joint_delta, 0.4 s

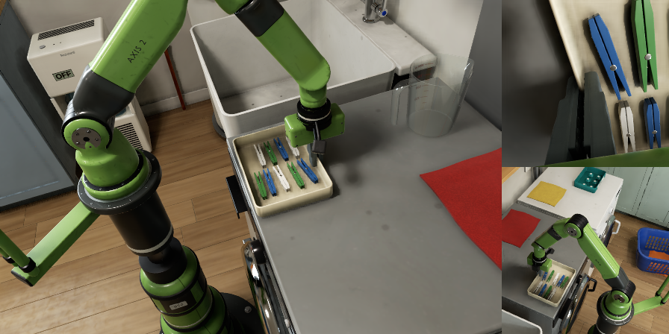R joints -38 42 106 -9 36 74, 320 252 4, 0 0 -100, -72 -70 0, 2. Camera 584 -325 653, -43 56 -71, 86 49 -14

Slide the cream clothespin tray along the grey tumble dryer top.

R523505485497512473498
